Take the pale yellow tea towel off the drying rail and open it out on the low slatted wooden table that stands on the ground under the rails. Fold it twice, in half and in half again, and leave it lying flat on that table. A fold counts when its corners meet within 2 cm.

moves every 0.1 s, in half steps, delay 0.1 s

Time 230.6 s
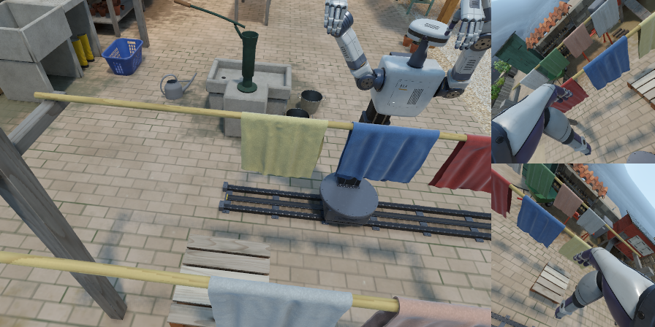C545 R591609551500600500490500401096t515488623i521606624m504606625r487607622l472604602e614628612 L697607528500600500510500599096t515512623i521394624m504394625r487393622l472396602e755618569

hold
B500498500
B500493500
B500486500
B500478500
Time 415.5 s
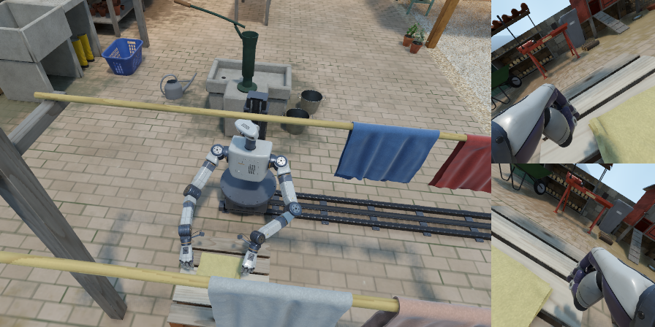C545 R438929450519594473499472404000t521544580i518548625m506544575r490540566l478538560e425902568 L513927444475594477519528594000t521456581i518452625m506456574r490460566l478461560e593895533

hold
R502500500
hold
hold
R500502500
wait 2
R492504506494492500500
R482510515484482500500
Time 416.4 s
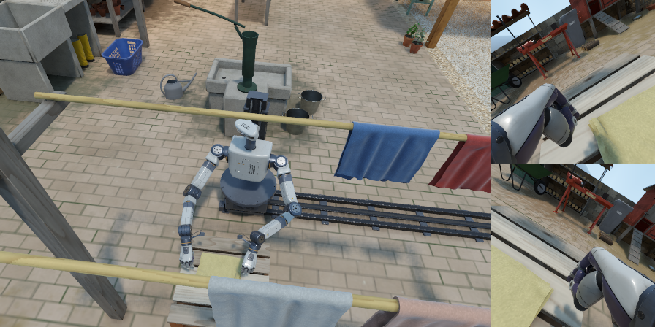C545 R438929450519594473499472404000t521544580i518548625m506544575r490540566l478538560e425902568 L513927444475594477519528594000t521456581i518452625m506456574r490460566l478461560e593895533

R471516523478474501500
R467516527476470499500
R467514527474468499500
R467516527474470501500
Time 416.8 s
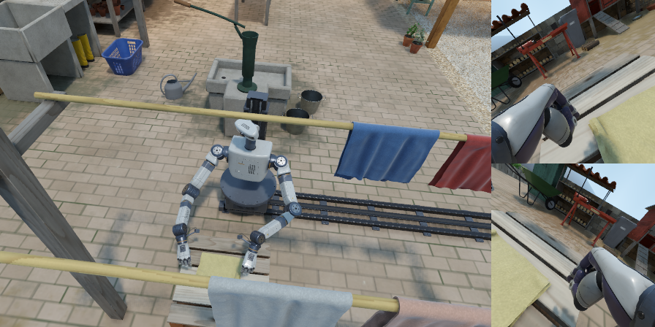C545 R433932454524590464515460410000t521544580i518548625m506543575r490540566l478538560e421906573 L513927444475594477519528594000t521456581i518452625m506456574r490460566l478461560e593895533

R467516525474470501500
R465516525476470501500
R467516525476470501500
R469516525474470501500
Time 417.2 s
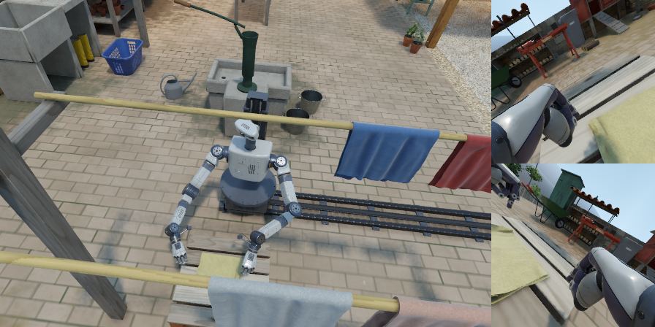C545 R427934459532583455531446422000t521544580i518548625m506544575r490540566l478538560e420910577 L513927444475594477519528594000t521456581i518452625m506456574r490460566l478461560e593895533

R469516525474470501500
R469514523474470501500
R476510517480478501500
R488504508490488500500
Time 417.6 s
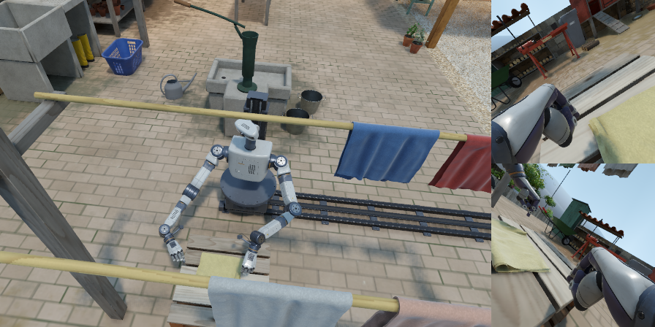C545 R421937463541575448544434439000t521544580i518548625m506544575r490540566l478538560e421907574 L513927444475594477519528594000t521456581i518452625m506456574r490460566l478461560e593895533

hold
hold
hold
R522504483506512504500 L488512496492504496500
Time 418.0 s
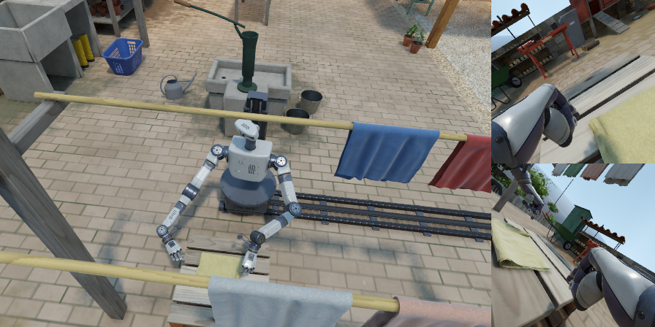C545 R421937463543574448546433442000t521544580i518548625m506544575r490540566l478538560e422903571 L513927444475594477519528594000t521456581i518452625m506456574r490460566l478461560e593895533

R545506467510522506500 L476522495486508494500
R565510456512530508500 L466530493482510491500
R565506454512530508500 L466526491482510493500
R563506454510532508500e514522506 L464526493480510493500
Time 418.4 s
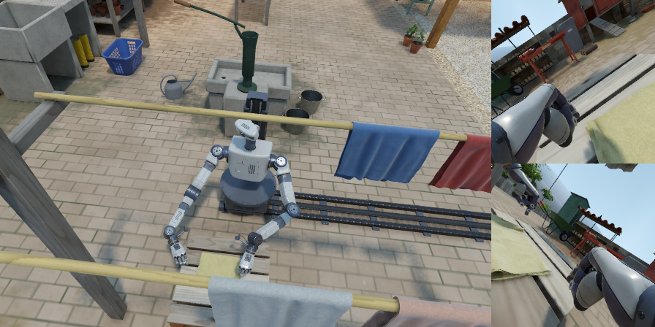C545 R429939458533579448540438432000t521544580i518548625m506544575r490540566l478538560e424910574 L509931442478593470525535590000t521456581i518452625m506456574r490460566l478461560e590897533

R563508454510532508500 L466532493480510491500
R563514458510532506500 L466540495480510491500
R561516460510528506500 L468544495482510493500
R547524471506520504500 L474548497488508496500e472520507
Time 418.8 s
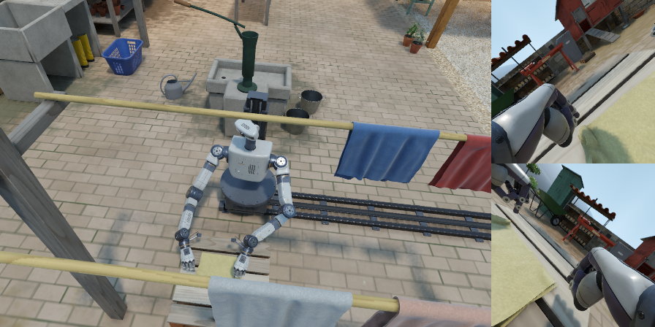C545 R440941449519584449528445421000t521544580i518548625m506544575r490540566l478538560e427912574 L503937440481590460533544583000t521456581i518452625m506456574r490460566l478461560e584901534

R535532479 L480548499
R524534487 L486540498
R518530491 L490534500
R510516496 L494518500
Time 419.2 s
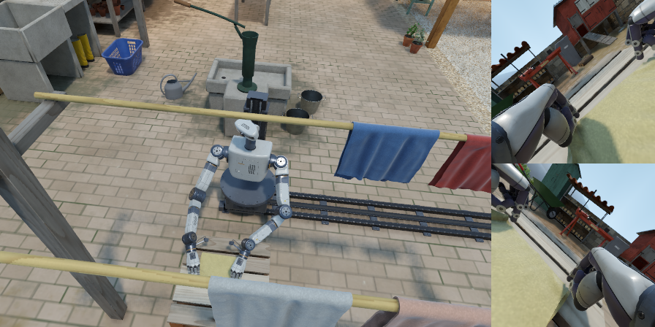C545 R446946446514585449523447418000t521544580i518548625m506544575r490540566l478538560e433912571 L499946440481588457536547581000t521456581i518452625m506456574r490460566l478461560e579905535

R504508498 L498508500
R500502500
hold
hold
R500504500
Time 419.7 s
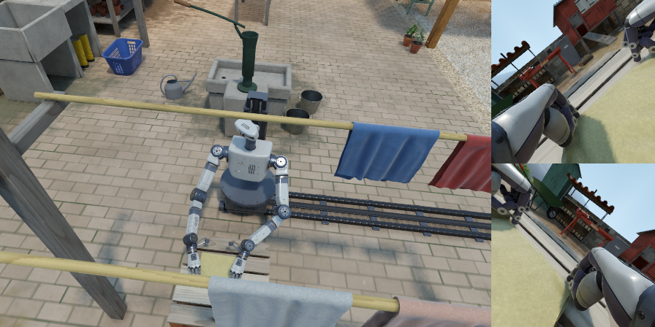C545 R447948445514585449523447418000t521544580i518548625m506544575r490540566l478538560e435913570 L499947440481588457536547581000t521456581i518452625m506456574r490460566l478461560e578906536

R500508500 L502502502
R500508500 L504502502
R500506500 L506502502
R498504500 L506502500
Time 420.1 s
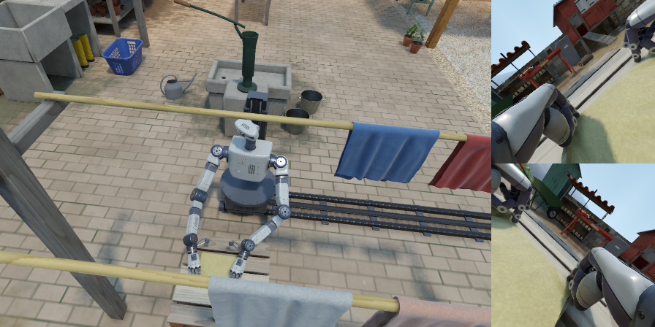C545 R447949445514585449524447418000t521544580i518548625m506544575r490540566l478538560e435913570 L499947440481588457536547581000t521456581i518452625m506456574r490460566l478461560e578906536

L508502500
R496502500 L508502498
R496500500 L510500498
R494500500 L510500498
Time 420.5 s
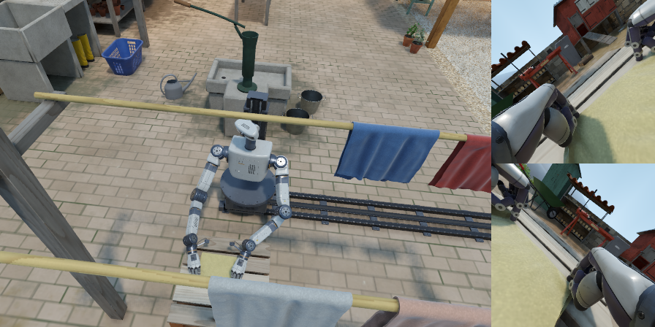C545 R447949445514585449523447418000t521544580i518548625m506544575r490540566l478538560e435913570 L500948440481588457536547581000t521456581i518452625m506456574r490460566l478461560e579906536

Ri499500500 L510500498
L510500498
L512500498
L514500498
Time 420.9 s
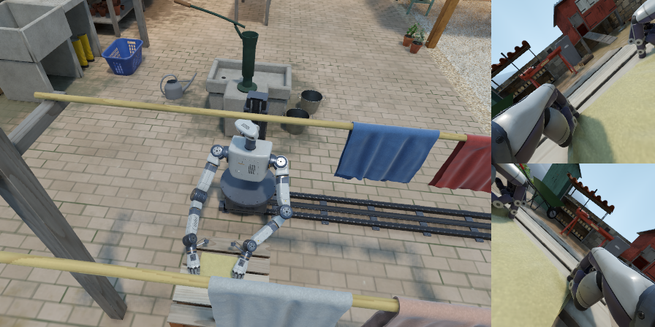C545 R446949445514585449523447418000t521544580i517548625m506543575r490540566l478538560e435913570 L502948440481588457536547581000t521456581i518452625m506456574r490460566l478461560e580906536

L514500498
Ri500499500 L514500498
L512500498
L510500500
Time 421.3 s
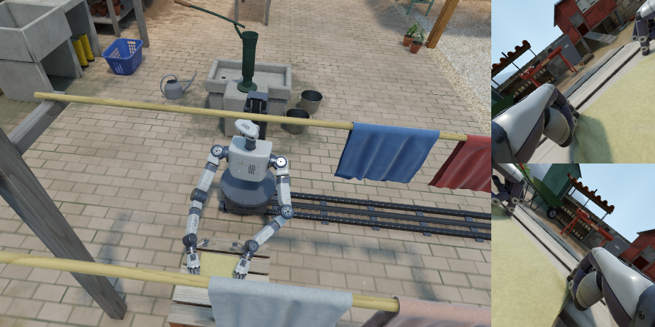C545 R446949445514585449523447418000t521544580i517548625m506543575r490540566l478538560e435913570 L505948439481588457536547581000t521456581i518452625m506456574r490460566l478461560e583906536

L510502500
L510502500
L510504498
hold
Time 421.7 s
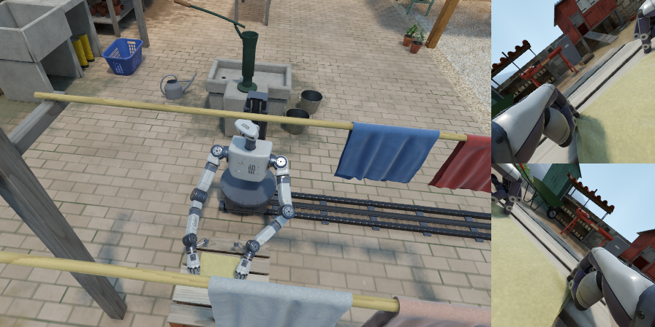C545 R446949445514585449523447418000t521544580i517548624m506544575r490540566l478538560e435913570 L507948439481588457536547581000t521456581i518452625m506456574r490460566l478461560e584906536

L502504500
hold
hold
hold
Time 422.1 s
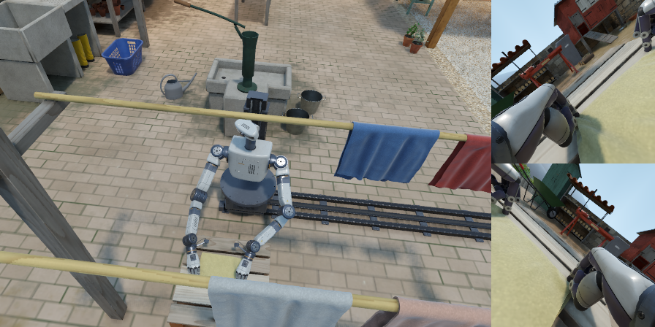C545 R446949445514585449523447418000t521544580i517548624m506544575r490540566l478538560e435913570 L507948439481588457536547581000t521456581i518452625m506456574r490460566l478461560e585906537

L500488500
L500474500
R500490500 L502462498
R500478500502500500500 L502458500e514474488
R496460502506504498500 L508452502504496502500
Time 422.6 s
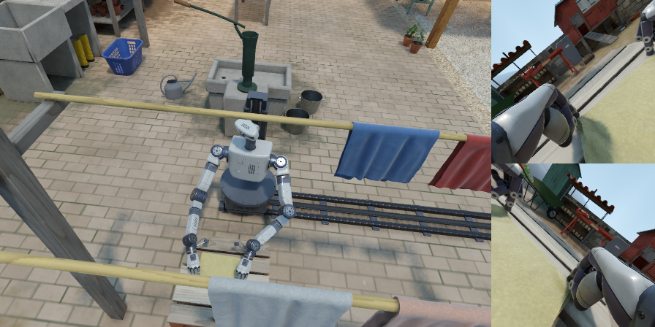C545 R446949445514585449523447418000t521544580i517548624m506544575r490540566l478538560e435913570 L507944439481588457536547581000t521456581i518452625m506456574r490460566l478461560e586905536

R492448504512508494500 L518448503510494504500
R484444510516514490500 L530452511514490508500
R476448517520516487500 L538458517518490509500
R469452521522518487500 L545466525518490509500
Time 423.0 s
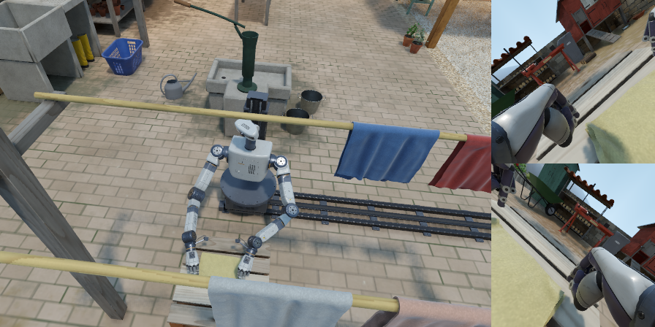C545 R445940446515588454518452414000t521544580i517548624m506544575r490540566l478538560e430910570 L510935440480590461532544584000t521456581i518452625m506456574r490460566l478461560e590899534

R465452523522516487500 L547468527518490509500
R465454525520516489500 L547470529516488510500
R467458525520516489500 L545472527516490508500
R478472517514510492500 L530480517512494506500
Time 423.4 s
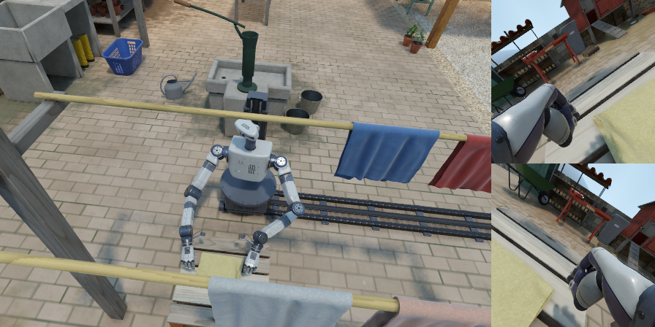C545 R439932451518592464505463407000t521544580i517548624m506544575r490540566l478538560e424907572 L519929445476592469523536591000t521456581i518452625m506456574r490460566l478461560e600897536

R490486506 L514490508
hold
hold
hold
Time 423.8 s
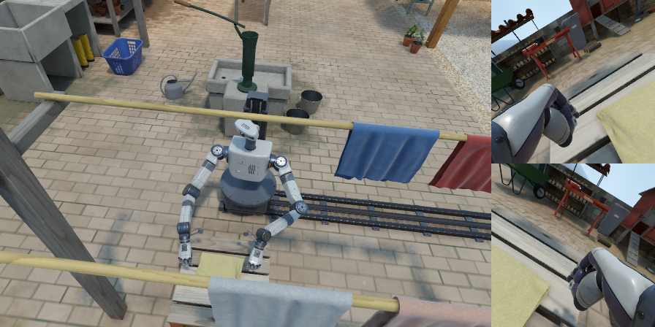C545 R436928453520593469499469405000t521544580i517548624m506544575r490540566l478538560e422905572 L522927448475593474519532593000t521456581i518452625m506456574r490460566l478461560e604896536

Lt500500502i499497501m500500501
Lt499502518i498483504m500499512r500501505l500501501
Lt497519538i500463504m499491531r499499524l501503514
Lt495542540i502454500m498462546r498473550l499490538
Lt496552522i504462496m498441535r498445548l495456545
